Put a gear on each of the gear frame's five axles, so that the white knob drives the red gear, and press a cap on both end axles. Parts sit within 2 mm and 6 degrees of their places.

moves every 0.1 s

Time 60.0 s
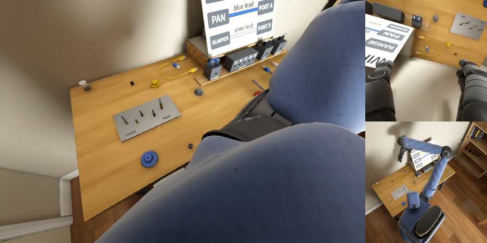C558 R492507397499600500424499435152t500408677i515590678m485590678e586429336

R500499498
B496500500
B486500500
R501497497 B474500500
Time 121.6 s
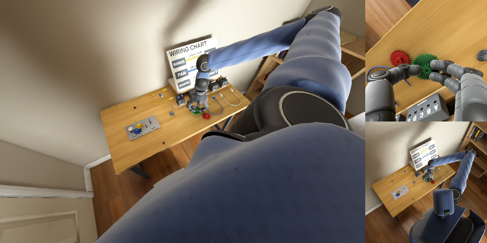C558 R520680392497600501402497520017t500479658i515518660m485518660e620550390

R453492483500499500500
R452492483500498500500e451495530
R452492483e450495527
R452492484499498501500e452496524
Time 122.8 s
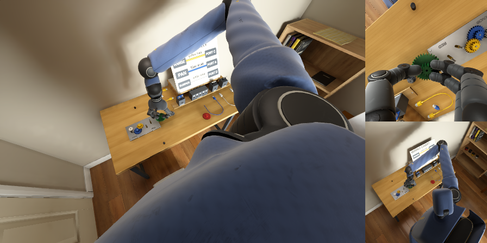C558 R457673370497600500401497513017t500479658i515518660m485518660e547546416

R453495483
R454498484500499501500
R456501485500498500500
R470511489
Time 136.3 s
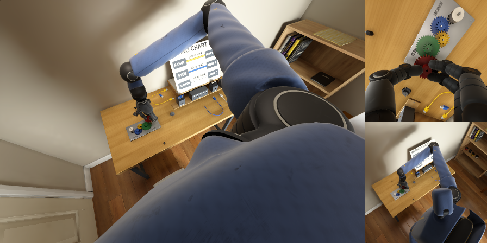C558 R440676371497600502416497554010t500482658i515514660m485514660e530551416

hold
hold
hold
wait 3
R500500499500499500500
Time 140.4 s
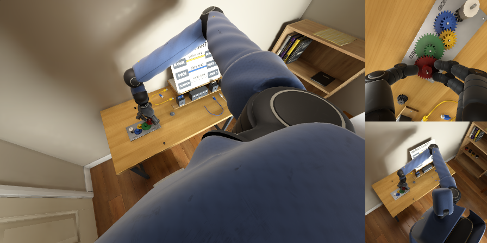C558 R440685371497600501414497551031t500472658i515526660m485525660e530557415

Rt500507498i500496499m500497499
R499494499i500497499
R499484499e503490501
R503476494t500499502i500498501m500498501e505486501
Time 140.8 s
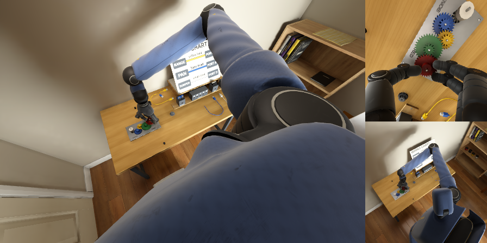C558 R439682371497600501414497551022t500479657i515523659m485523659e530555415

R506477490t500497502i500500501m500500501e506487501
R505488493500499499500t500496502i500501501m500501501
R501496497t500501500i500499500m500499500
Rt500501500
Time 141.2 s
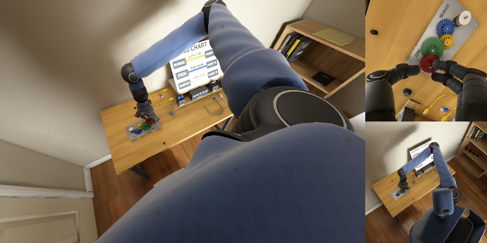C558 R441677369498600501414497551023t500477658i515523660m485522660e531552416

R500499499t500501500
R502495497
R504490494
R509492485
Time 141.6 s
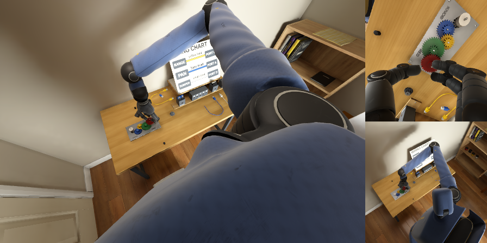C558 R442675368498600501414497551022t500477659i515522660m485522660e532551416

R516500475500499500500
R521508468500498500500e503510499
R523511465500498499500e500510500
R524512464500498499500e500513500
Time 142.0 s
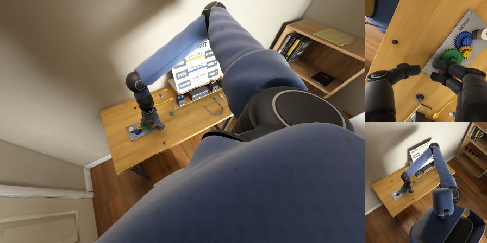C558 R452679354498600501413498548022t500477659i515522660m485521660e532554416

R524513464500497499500e498516499
R525514464499497499500e498517498
R524513465499498499500
R522513468500498499500
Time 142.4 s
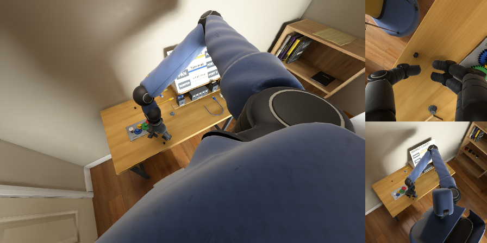C558 R463685339499600501411499545022t500477659i515522660m485521660e529561415

R518512473500498499500
R511511481499498499500
R505509491499498499500
R502506497
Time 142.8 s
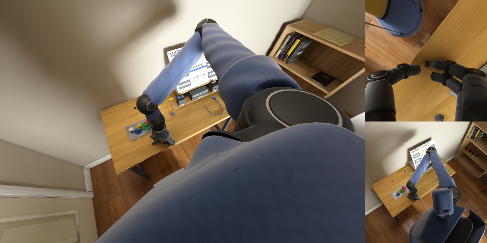C558 R467689333500600500410500543022t500477659i515522660m485521660e526567414

hold
R500499498
hold
hold
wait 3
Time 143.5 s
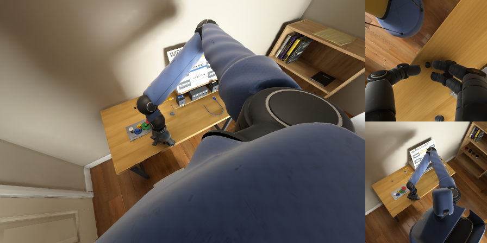C558 R467690333500600500410500543022t500477659i515522660m485521660e526568414

R500504499
R500509499e503504499
R500511498
R499510498
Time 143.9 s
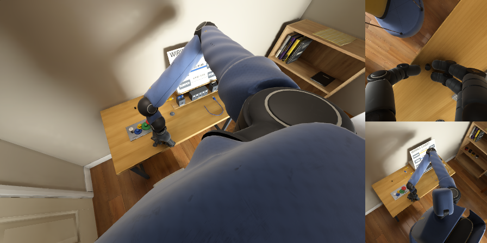C558 R467695332500600500410500543022t500477659i515522660m485521660e526570414

R500508498
R500505499
R500502499
hold
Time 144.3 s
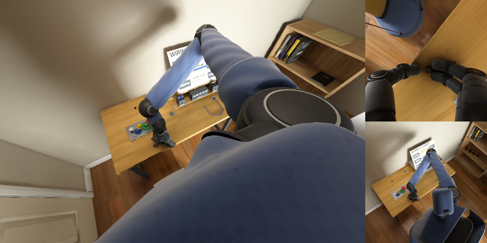C558 R467697332500600500410500543022t500477659i515522660m485521660e526572413

hold
Rt500503500i500496500m500496500
R499500499t500504500m500495500
Rt500504500i500496500
Rt500504500i500496500m500495500
Rt500503500i500496500m500495500
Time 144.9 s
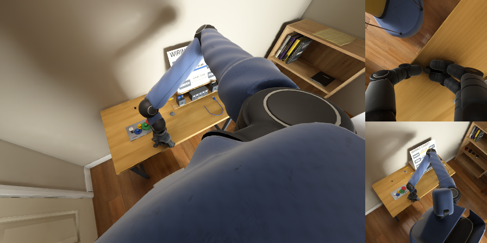C558 R467697333500600500410500543013t500481659i515517660m485517660e526572413

Rt500503500i500496500
Rt500504500i500496500m500495500
Rt500504500i500496500m500495500
Rt500504500i500496500m500495500
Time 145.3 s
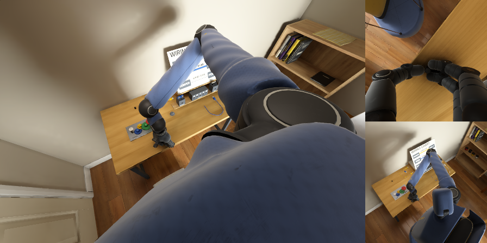C558 R467697333500600500410500543004t500485659i515513660m485511660e526572413

Rt500504500i500496500m500496500
Rt500499500i500495500
Rt500500499i500499500m500499500
Rt500502498i500499499m500498499
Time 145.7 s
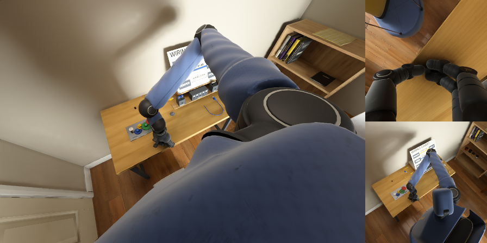C558 R467697333500600500410500543001t500486659i515510660m485508660e526572413

hold
Ri500499499
hold
hold
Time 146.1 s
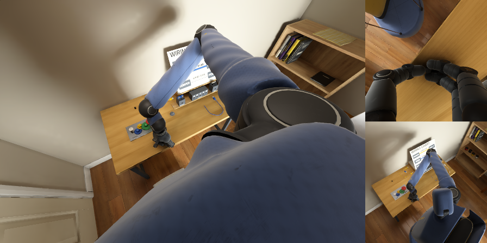C558 R467697333500600500410500543000t500487658i515510660m485508660e526572413

R500493499
R498486502
R492482510
R486481518
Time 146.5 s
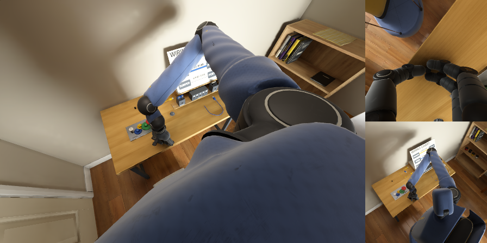C558 R466692335500600500410500543000t500487658i515510660m485508660e527568414

R481481526e508478503
R477480531e509478503
R476480532e507478502
R476480532501500500500
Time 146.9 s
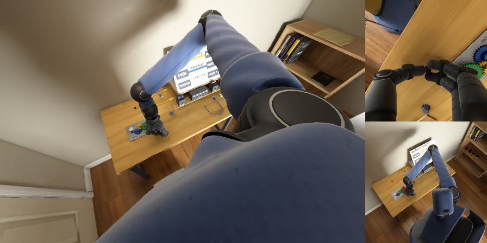C558 R457685346500600500410500543000t500487658i515510660m485508660e529559415

R476480533
R476481533
R476482533
R477485532e499486500
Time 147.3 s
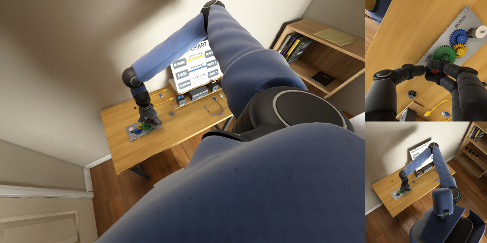C558 R447677361500600500409500542000t500487658i515510660m485508660e530552416

R482495524e498494500
R489504514e499502500
R495507506
R498505501
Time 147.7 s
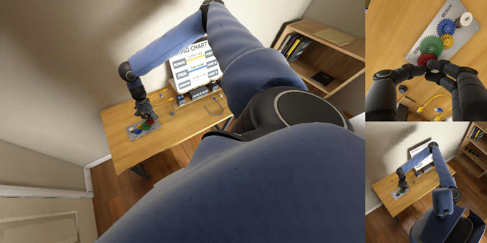C558 R440677371500600500409500543000t500487658i515510660m485508660e529551415

hold
hold
hold
hold
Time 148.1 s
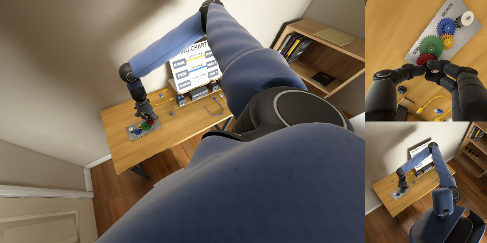C558 R440678371500600500409500542000t500487658i515510660m485508660e528551415

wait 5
R500500499
R500502499
R500503499
R499502499
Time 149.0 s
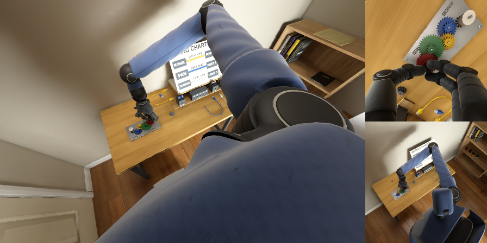C558 R440679371500600500409500542000t500487658i515510660m485508660e528552415

R499502499
R500502499
R500502499
R500502498
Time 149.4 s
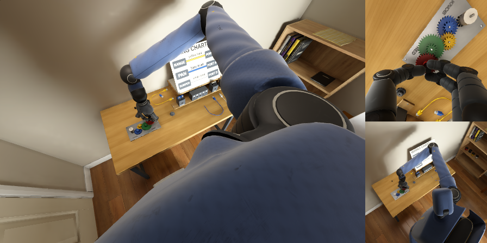C558 R440680371500600500409500542000t500487658i515510660m485508660e528553415

R500502498
hold
hold
hold
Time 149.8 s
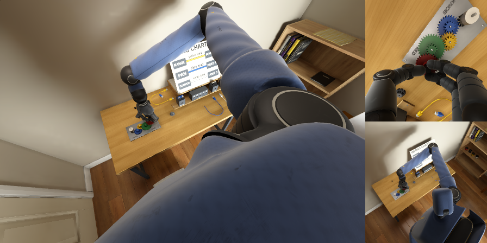C558 R440681371500600500409500542000t500487658i515510660m485508660e528554415

Rt500501500i500500499m500500499
Rt500496500i500505500m500506500
Rt500491501i500510500m500511500
Rt500489501i500511500m500511500
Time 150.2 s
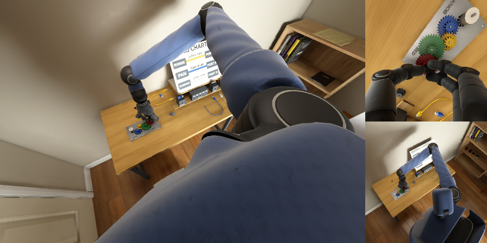C558 R440681371500600500409500543007t500484658i515514660m485512660e528554415

Rt500492500m500511500
Rt500496500
hold
hold
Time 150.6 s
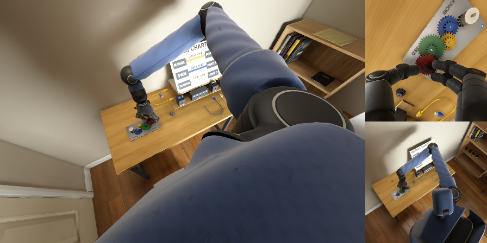C558 R440681371500600500409500542024t500476659i515522660m485523660e528554415

hold
hold
R500497499
R500494499
R499491499
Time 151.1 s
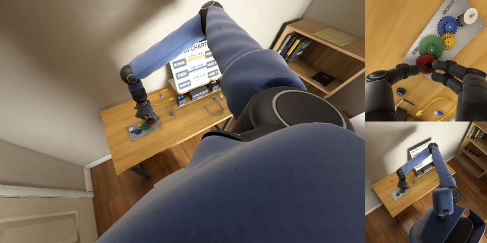C558 R440680371500600500409500543024t500476659i515522660m485523660e528553415

R498490499
R495492501
R490495503
R488498504
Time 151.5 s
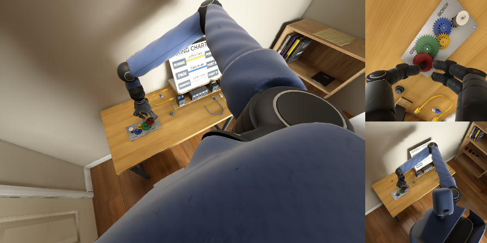C558 R437678372500600500409500542024t500476659i515522660m485523660e527552415

R489499504
R493501503
R497503500
R500505499
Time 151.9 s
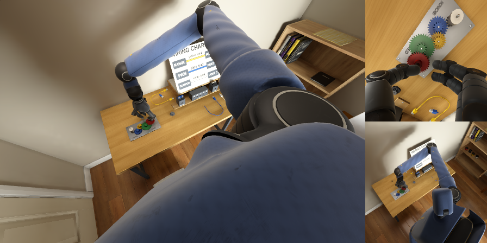C558 R434679373500600500409500542024t500476658i515522660m485523660e525553415

R500505499
R500505499
R499505499
R499505499e500501500
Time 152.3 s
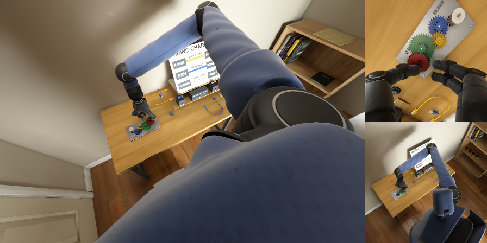C558 R434680374501600500409501542024t500476656i515522660m485523660e524553415

R499505499t500499503
Rt500499504
hold
hold
R499497499t500500502
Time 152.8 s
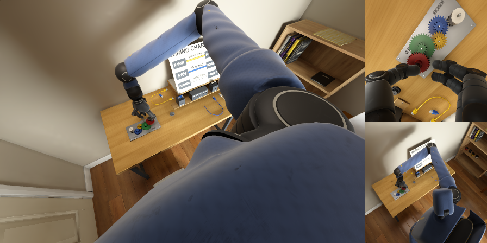C558 R434679374501600500409501542024t500476657i515522660m485523660e523552415

R497490501t500501501i500498500m500498500
R489490511t500503499
R479494521i500497499m500497499
R472503528t500500501i500501500m500500501e485502498
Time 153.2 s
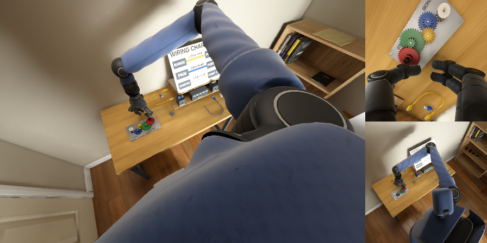C558 R427677380500600500409500542020t500478658i515520659m485521659e522551415

R469509531t500499501e480503497
R469511533m500501501e479506497
R469512533e479509496
R470512532e477510495
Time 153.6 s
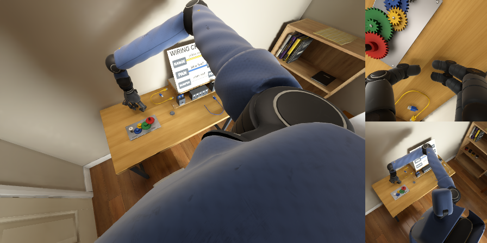C558 R414682395501600499409501542022t500477659i515522660m485522660e513552413

R470511531e475509494
R474513526e477512494
R479511521e479508494
R487510513e487508496
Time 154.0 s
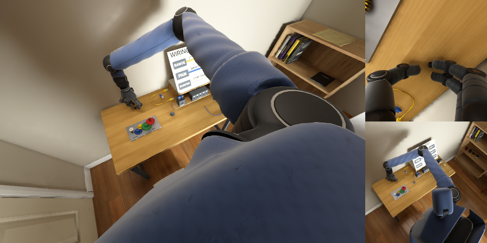C558 R404688405501600499409501542022t500477659i515522660m485522660e502557410

R495508505
R500505500
hold
hold
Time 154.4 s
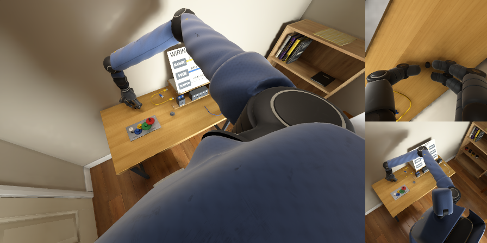C558 R403690407500600500409500543022t500477659i515522660m485522660e501557410

hold
hold
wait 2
R500504498
R499509498
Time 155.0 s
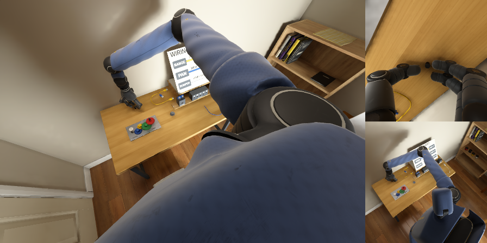C558 R403690407500600500409500543022t500477659i515522660m485522660e501558410

R499511499
R500510499
R500507499
R500504498
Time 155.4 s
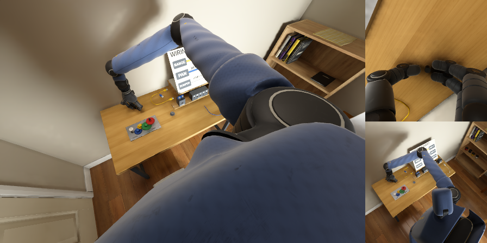C558 R402696407500600500409500543022t500477659i515522660m485522660e500561409

R500501498
R500500498500499500500
R500499499
hold
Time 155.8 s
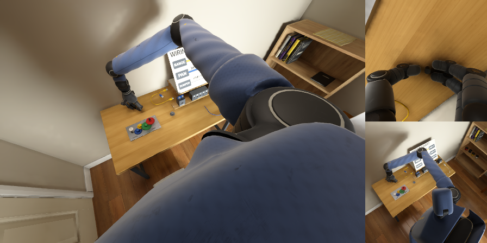C558 R402697407500600500409500542022t500477659i515522660m485521660e500562409

Rt500505500i500496501m500496500
Rt500506500m500495500
Ri500495500m500495500
Rt500504500i500495500m500495500
Rt500503500i500495500m500495500
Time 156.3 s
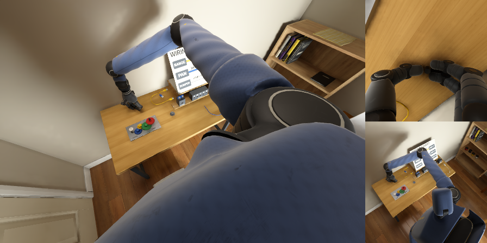C558 R402697407500600500409500542011t500483659i515517660m485516660e500562409

Rt500503500i500495500m500495500
Rt500503500i500495500m500495500
Rt500504500i500495500m500495500
Rt500499500i500495500m500495500
